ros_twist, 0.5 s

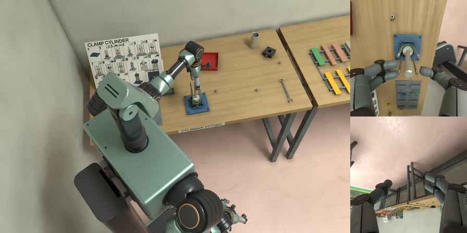R 284 -208 946, 51 12 -85, -23 97 0, 70, tips 0 -44 145, 12 43 147, -12 43 147. L 576 379 1043, -2 -2 -100, -51 -86 3, 40, tips 0 29 130, 12 -28 131, -12 -28 131. Base. Camera -69 -425 2317, 28 47 -84, 77 -63 -9

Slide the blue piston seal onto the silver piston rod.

right_twist: {linear: {x: 0.000, y: 0.000, z: 0.000}, angular: {x: 0.00, y: 0.00, z: 0.00}}
right_gripper: {position: 0.070}
right_thumb: {thumb_x: 0.000, thumb_y: 0.000, thumb_z: 0.000}
right_index: {index_x: 0.000, index_y: 0.000, index_z: 0.000}
right_middle: {middle_x: 0.000, middle_y: 0.000, middle_z: 0.000}
left_twist: {linear: {x: -0.032, y: 0.017, z: 0.081}, angular: {x: -0.01, y: -0.01, z: 0.00}}
left_gripper: {position: 0.040}
left_thumb: {thumb_x: 0.000, thumb_y: 0.000, thumb_z: 0.000}
left_index: {index_x: 0.000, index_y: 0.000, index_z: 0.000}
left_middle: {middle_x: 0.000, middle_y: 0.000, middle_z: 0.000}
cmd_vel: {linear: {x: 0.000, y: 0.000}, angular: {z: 0.000}}
